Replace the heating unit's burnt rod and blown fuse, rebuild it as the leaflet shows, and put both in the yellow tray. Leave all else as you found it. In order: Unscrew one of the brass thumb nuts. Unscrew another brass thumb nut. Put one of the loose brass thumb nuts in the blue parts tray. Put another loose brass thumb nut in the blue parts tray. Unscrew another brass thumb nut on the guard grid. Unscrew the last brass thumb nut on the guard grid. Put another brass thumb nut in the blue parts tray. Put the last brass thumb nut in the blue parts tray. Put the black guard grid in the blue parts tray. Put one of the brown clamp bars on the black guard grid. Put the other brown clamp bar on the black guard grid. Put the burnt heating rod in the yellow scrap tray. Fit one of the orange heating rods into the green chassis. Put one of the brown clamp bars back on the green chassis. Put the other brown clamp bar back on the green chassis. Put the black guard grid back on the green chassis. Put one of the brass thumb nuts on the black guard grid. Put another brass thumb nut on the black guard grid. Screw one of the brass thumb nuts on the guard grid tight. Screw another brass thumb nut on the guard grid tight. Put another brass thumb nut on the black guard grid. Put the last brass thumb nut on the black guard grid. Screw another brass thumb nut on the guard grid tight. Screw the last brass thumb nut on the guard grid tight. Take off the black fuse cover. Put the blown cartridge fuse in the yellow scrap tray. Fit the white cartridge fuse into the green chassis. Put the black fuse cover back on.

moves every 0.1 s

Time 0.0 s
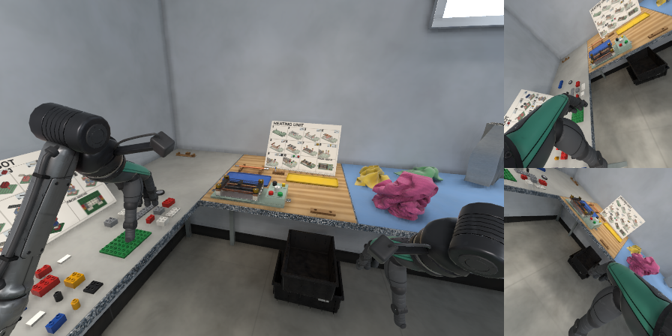C521 R559588328500600501493499600096t515488623i521606624m504606625r487607622l472604602e625556249 L446563347500600499509499400096t515512623i521394624m504394625r487393622l472396602e424581277 E496513

hold
R500496500 L500496499
R500489499e500490499 L500489499e501490498
R500481499501500500500e500481497 L500480499501500500500e502480495
R500474499e499477497 L500473498e502474495
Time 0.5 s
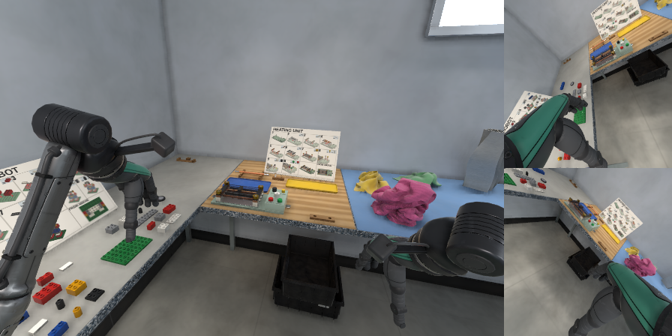C520 R559587330500600502493498600096t515488623i521606624m504606625r487607622l472604602e625556250 L446562348500600500509500400096t515512623i521394624m504394625r487393622l472396602e424580278 E496513

R500474498e498479499 L500474498e503474497
R500477500e498481500 L500477500e503476497
R500481501e498482499 L500482501e502478495
R500482501e498481499 L500483501e501479495
R500482500e499481499 L500482501e501479496
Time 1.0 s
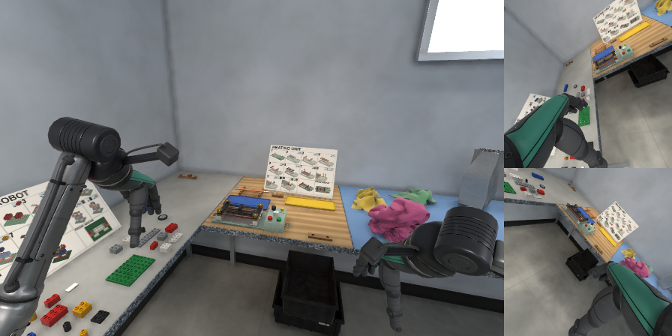C518 R559588335500600502492498600096t515488623i521606624m504606625r487607622l472604602e623559255 L446563353500600500509500400096t515512623i521394624m504394625r487393622l472396602e425580281 E496513

R500483500500500500500e499482499 L500484500e502481496
R500489500e499482498 L500489500499500500500e502484493
R500496500499500500500e499489499
R500501500 L500501501
hold
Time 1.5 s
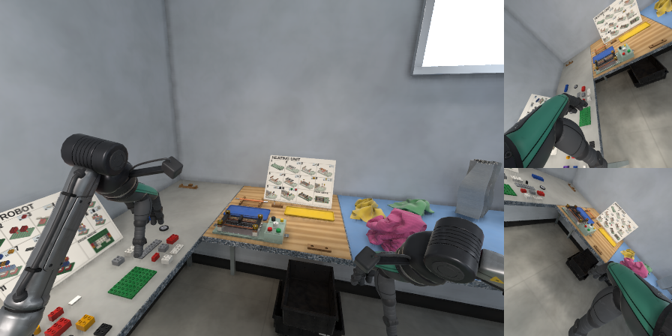C516 R559592338500600500492500600096t515488623i521606624m504606625r487607622l472604602e623560258 L446567356500600499509499400096t515512623i521394624m504394625r487393622l472396602e425582282 E496513

hold
hold
E500503
E502521
E505551
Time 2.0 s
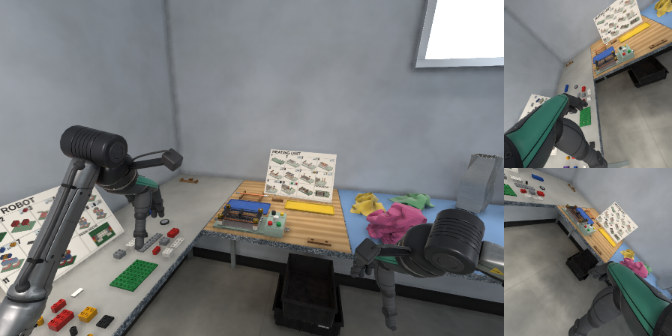C519 R559590338500600501493499600096t515488623i521606624m504606625r487607622l472604602e623559257 L446565357500600499508499400096t515512623i521394624m504394625r487393622l472396602e426581283 E496516

E509584
E512608
E512614
E511601
E507571
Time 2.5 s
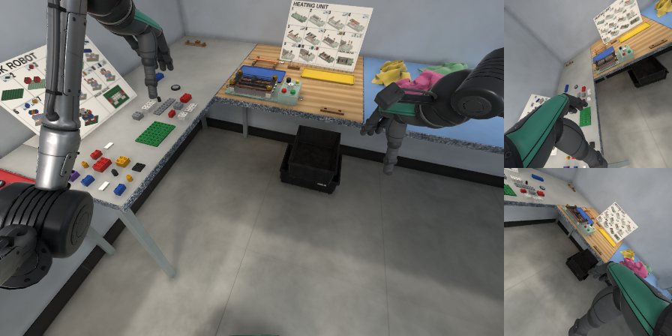C550 R566579338500600501499499600096t515488623i521606624m504606625r487607622l472604602e624547254 L454554364500600499502499400096t515512623i521394624m504394625r487393622l472396602e429569292 E499547

hold
hold
hold
hold
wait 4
B502501499
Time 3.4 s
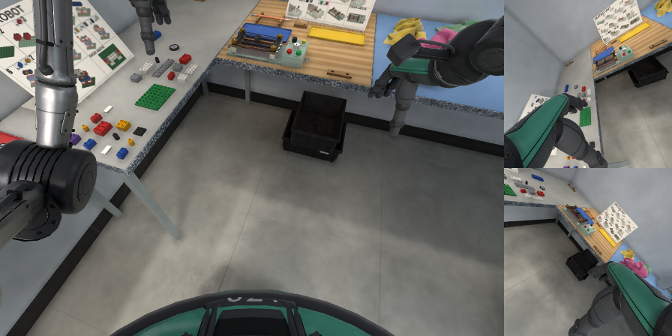C555 R567577339500600501500499600096t515488623i521606624m504606625r487607622l472604602e624546254 L456552366500600499501499400096t515512623i521394624m504394625r487393622l472396602e430568294 E500552

B505501499
B508501498
B510502498
B512503497
B514503496
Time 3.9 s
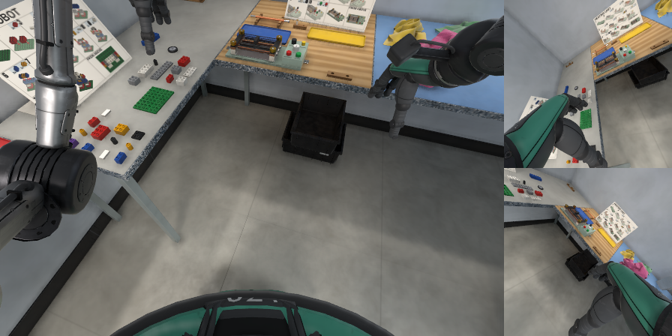C555 R567577339500600501500499600096t515488623i521606624m504606625r487607622l472604602e624546254 L456552366500600499501499400096t515512623i521394624m504394625r487393622l472396602e430568294 E500552

B516504496
B518505496
B520505495
B523505494
B525506494
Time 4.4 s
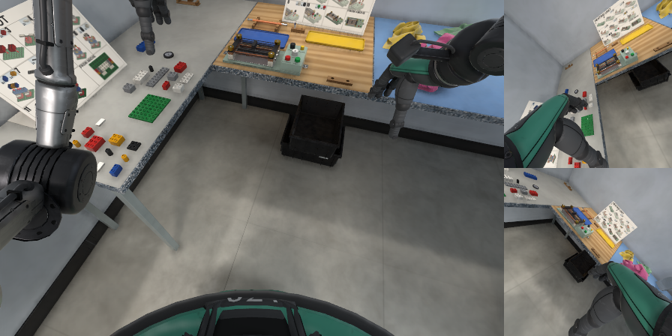C555 R567577339500600501500499600096t515488623i521606624m504606625r487607622l472604602e625546254 L456552366500600499501499400096t515512623i521394624m504394625r487393622l472396602e430568294 E500552

B527506493
B528506493
B530507493
B532508492
B534508491
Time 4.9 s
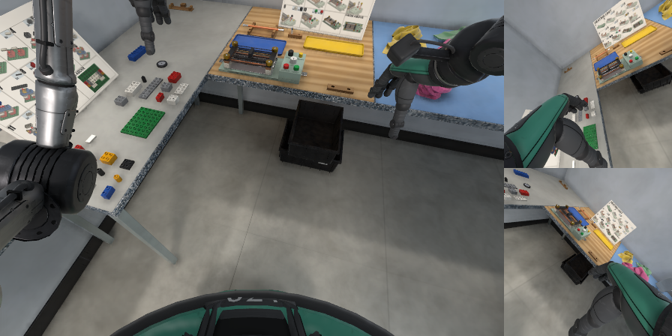C555 R567577339500600501500499600096t515488623i521606624m504606625r487607622l472604602e624546254 L456552366500600499501499400096t515512623i521394624m504394625r487393622l472396602e430568294 E500552

B535508491
B537508491
B538508491
B539509490
B540509490
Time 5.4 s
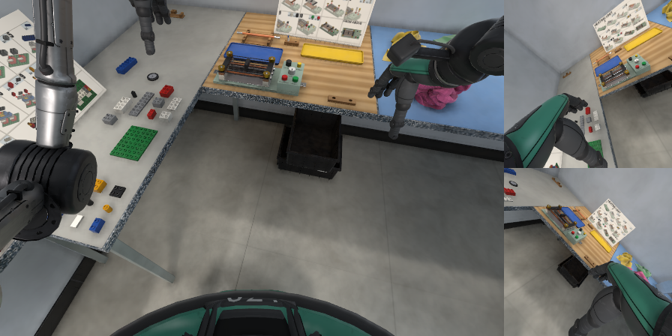C555 R567577339500600501500499600096t515488623i521606624m504606625r487607622l472604602e624546256 L456552366500600499501499400096t515512623i521394624m504394625r487393622l472396602e429568296 E500552

B541509490
B542510490
B543510489
B543510489
B544510489
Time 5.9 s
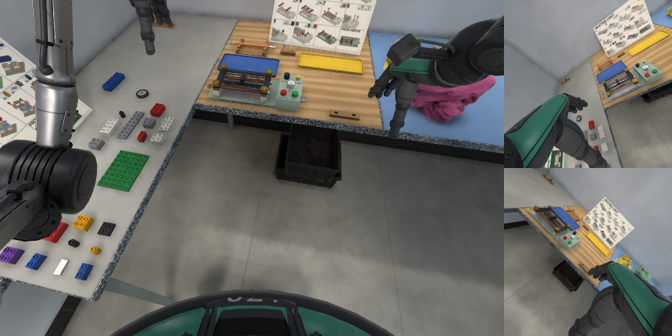C555 R567577339500600501500499600096t515488623i521606624m504606625r487607622l472604602e624546254 L456552366500600499501499400096t515512623i521394624m504394625r487393622l472396602e430568294 E500552

B544510489
B544510489
B544510489
B545510489
B545510489
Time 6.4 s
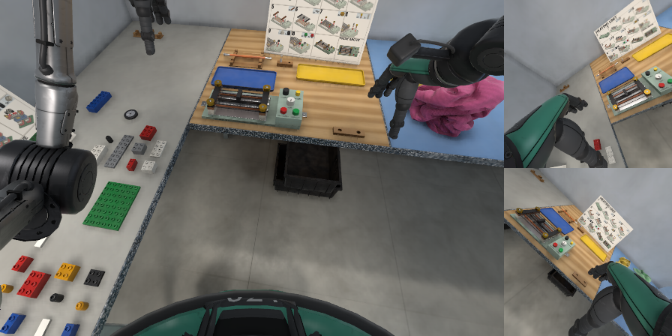C555 R567577339500600501500499600096t515488623i521606624m504606625r487607622l472604602e624546254 L456552366500600499501499400096t515512623i521394624m504394625r487393622l472396602e430568294 E500552

B544510489
B543509489
B543509489
B542510490
B541510490
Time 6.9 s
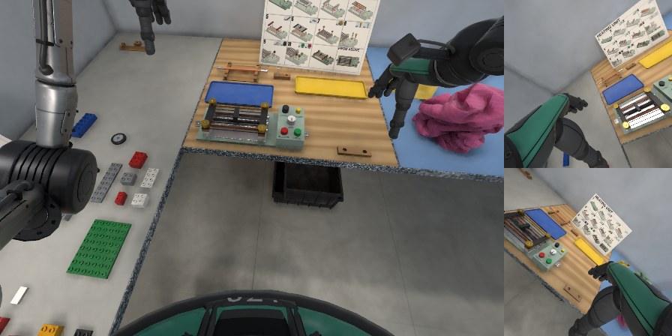C555 R567577339500600501500499600096t515488623i521606624m504606625r487607622l472604602e624546254 L456552366500600499501499400096t515512623i521394624m504394625r487393622l472396602e429568294 E500552

B540509490
B540509490
B539509490
B537508491
B535508491
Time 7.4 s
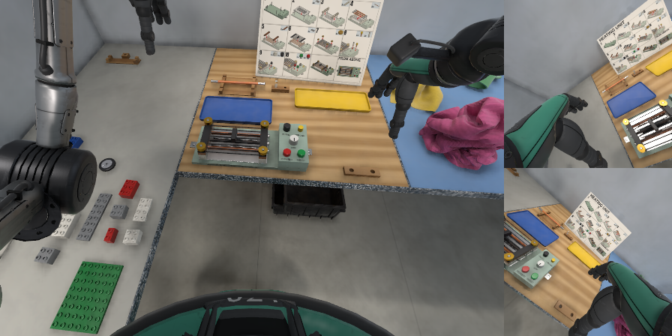C555 R567577339500600501500499600096t515488623i521606624m504606625r487607622l472604602e625546254 L456552366500600499501499400096t515512623i521394624m504394625r487393622l472396602e430568294 E500552

B534508491
B533508492
B531507493
B529506493
B527506493
